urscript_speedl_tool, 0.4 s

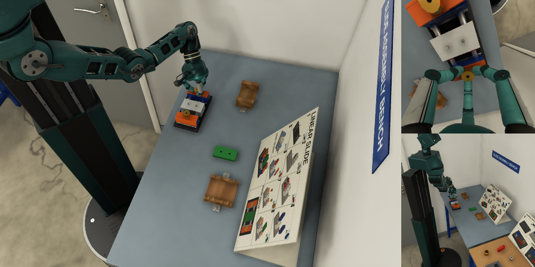R -81 1057 883, 0 100 1, -32 0 95, 20, tips 0 -19 152, 15 9 151, -16 9 151. Base. Camera 1128, -5 84 54, 100 6 0

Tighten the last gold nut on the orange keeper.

speedl(in_tool([0.000, -0.003, 0.000, 0.01, 0.00, 0.53]), a=5)
rq_move(246)
set_thumb([0.000, 0.000, 0.000])
set_index([0.000, 0.000, 0.000])
set_middle([0.000, 0.000, 0.000])
set_base([0.000, 0.000, 0.000])
